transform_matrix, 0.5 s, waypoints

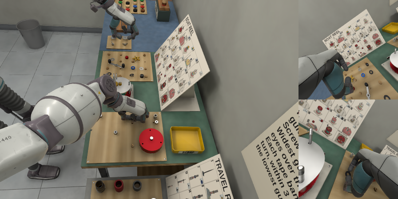R 667 -145 -1, 1 0 -100, 100 -10 1, 6, tips 24 38 134, 27 76 135, 9 54 93. L 626 224 169, 0 0 -100, -100 1 0, 12, tips 24 -36 133, 26 -81 136, 8 -55 93. Base. Camera 643 -603 728, 11 62 -78, 99 -7 8
right matrix: 0.099 0.995 0.007 0.667 0.995 -0.099 0.001 -0.145 0.001 0.007 -1.000 -0.001; gripper: 0.006; thumb: 0.024 0.038 0.134; index: 0.027 0.076 0.135; middle: 0.009 0.054 0.093
left matrix: -0.007 -1.000 -0.001 0.626 -1.000 0.007 -0.002 0.224 0.002 0.001 -1.000 0.169; gripper: 0.012; thumb: 0.024 -0.036 0.133; index: 0.026 -0.081 0.136; middle: 0.008 -0.055 0.093
base: 0.000 0.000 0.000

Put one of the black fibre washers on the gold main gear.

right matrix: 0.098 0.995 0.003 0.666 0.995 -0.098 -0.001 -0.145 -0.001 0.003 -1.000 -0.001; gripper: 0.000; thumb: 0.025 0.042 0.132; index: 0.028 0.072 0.135; middle: 0.009 0.054 0.086
left matrix: -0.007 -1.000 0.000 0.626 -1.000 0.007 -0.002 0.224 0.002 0.000 -1.000 0.169
